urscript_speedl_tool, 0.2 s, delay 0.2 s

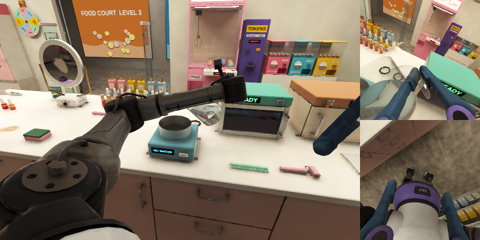R 186 104 103, 0 100 0, 57 0 -82, 100. L 154 202 686, 1 24 97, 81 -57 13, 1. Camera 473, 0 46 89, 100 0 0

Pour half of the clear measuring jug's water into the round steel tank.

speedl(in_tool([0.000, 0.000, 0.000, 0.00, 0.00, 0.00]), a=5) # right
rq_move(0) # right
speedl(in_tool([0.007, -0.003, 0.000, -0.05, 0.01, -0.05]), a=5) # left
rq_move(255) # left
